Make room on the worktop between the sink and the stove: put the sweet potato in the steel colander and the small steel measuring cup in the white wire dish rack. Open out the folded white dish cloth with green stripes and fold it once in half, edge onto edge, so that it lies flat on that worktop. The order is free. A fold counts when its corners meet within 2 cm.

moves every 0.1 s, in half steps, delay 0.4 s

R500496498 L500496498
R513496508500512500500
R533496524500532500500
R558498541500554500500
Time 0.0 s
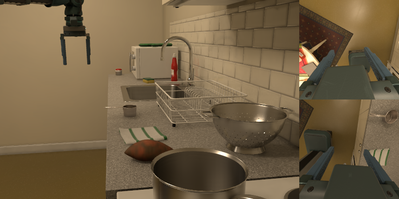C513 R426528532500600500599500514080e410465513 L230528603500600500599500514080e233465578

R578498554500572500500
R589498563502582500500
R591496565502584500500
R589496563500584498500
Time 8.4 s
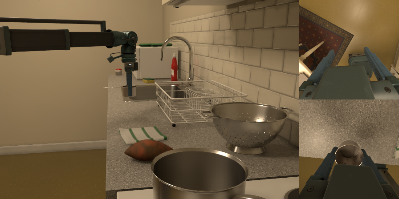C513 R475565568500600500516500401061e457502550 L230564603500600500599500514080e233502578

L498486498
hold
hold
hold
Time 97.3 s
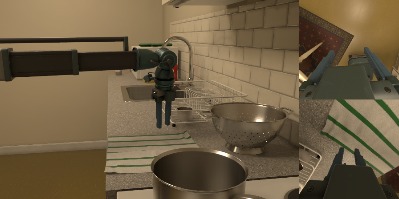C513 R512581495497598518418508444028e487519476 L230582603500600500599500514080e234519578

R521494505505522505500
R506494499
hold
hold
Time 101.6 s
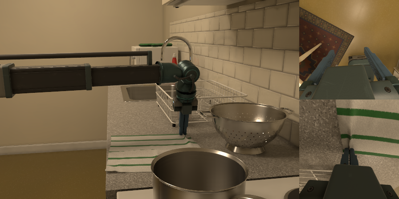C513 R528590500497596527401500490002e506530476 L230593603500600500599500514080e234530578

R473440495528510436500
R459422495530510434500
R447410493530508438500
R434412492527506448500
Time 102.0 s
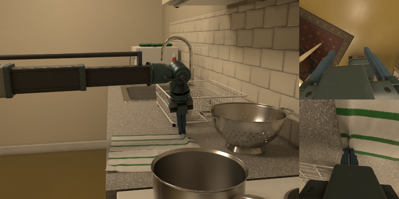C513 R527589500513593534402517492002e498530473 L230593603500600500599500514080e234530578

R424422490523506459500
R414438491516504470500
R404456490512502480500
R398482491505500493500
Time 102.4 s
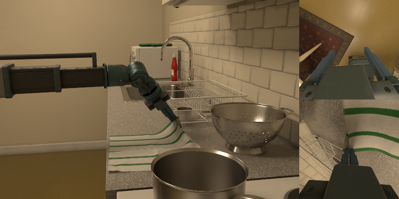C513 R518574499553569549419558506002e465530463 L230593603500600500599500514080e234530578

R398508491501498508500
R402536491493494523500
R408560492487492536500
R420580492480490549500
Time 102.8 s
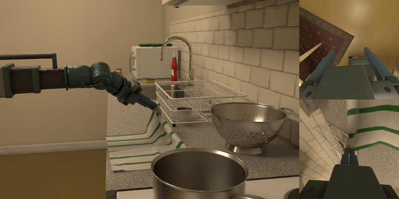C513 R500563497566553554431571515002e437530457 L230593603500600500599500514080e234530578

R434588492474488562500
R453582494471488568500
R467566496471488568500
R481542496475490558500
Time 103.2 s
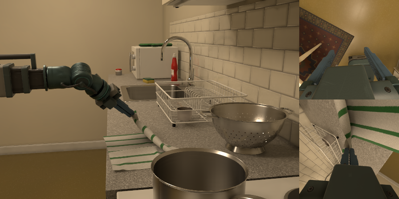C513 R480572496553567552419558508002e423530456 L230593603500600500599500514080e234530578

R492520497481492543500
R496506497491496525500
hold
hold
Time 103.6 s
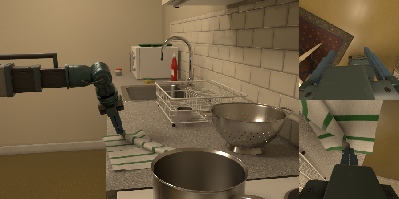C513 R471586495517590541402521494002e437530462 L230593603500600500599500514080e234530578

R500498498500500500500
R500498498
R498498500500498500500
R488498504500492500500
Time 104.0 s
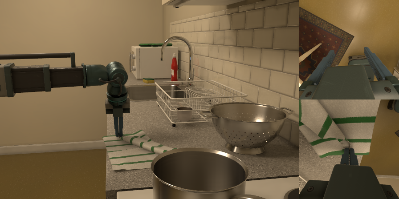C513 R470589495496594534401500490002e448530466 L230593603500600500599500514080e234530578

R479498507500488500500
R473498508500484500500
R475496507500484500500
R485496506
R494496501500496500500
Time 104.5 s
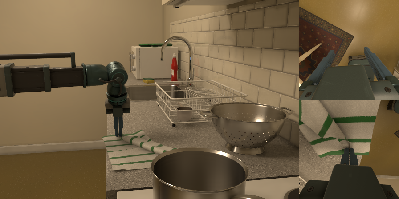C513 R470589495496594533401500489002e448530467 L230593603500600500599500514080e234530578

hold
hold
R500496498500500500514
R500496498500500500528
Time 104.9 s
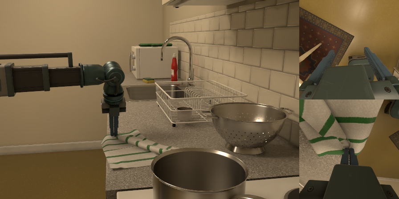C513 R465589497493594532402500478002e446530468 L230593603500600500599500514080e234530578

hold
hold
hold
hold
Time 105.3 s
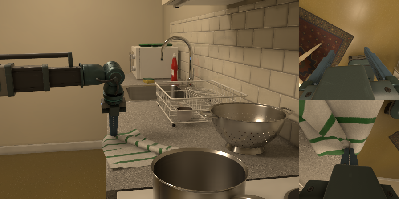C513 R465589497493594532403500478003e446530468 L230593603500600500599500514080e234530578

R498492498 L498494498
R498480498e500484500 L498482498e500484500
R498468498e500470500 L500468498e500470500
R500464498e500468500 L500464498e500468500
R500474498e500478500 L500474498e500478500
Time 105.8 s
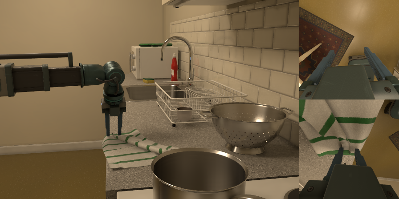C513 R465589497492594532403500478030e446530468 L230593603500600500599500514080e234530578

hold
hold
hold
R515504504492498497506
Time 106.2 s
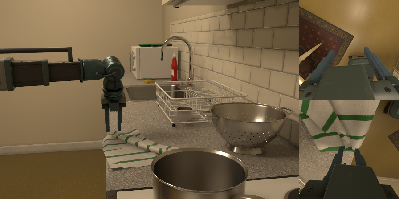C513 R465584497492594532403500478030e446525468 L230588603500600500599500514080e234525578

R531510508479494495500
R548514516468492490500
R557512519462490489500
R553506517466490490500
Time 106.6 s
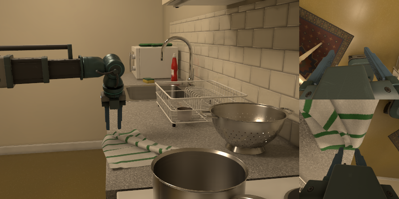C513 R465583497492594532403500478030e446524468 L230587603500600500599500514080e234524578

R540502511475494493500
R519498504485496496500
hold
hold
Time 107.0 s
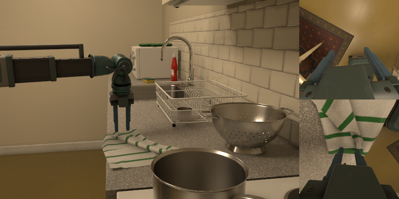C513 R472586500496599516404501473030e453524482 L230587603500600500599500514080e234524578

hold
hold
hold
hold
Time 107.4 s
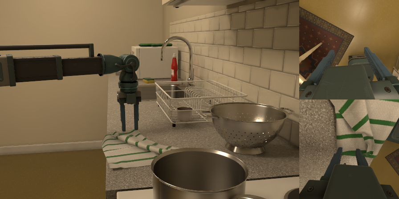C513 R479587502500600500405500469036e457524491 L230587603500600500599500514080e234524578

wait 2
R499500496 L498502498
R499512496e502514500 L498512498e500514500
R500520498e500524500 L498522498e500524500
R498520498e500524500 L500520498e500524500
R498508498 L500510498
hold
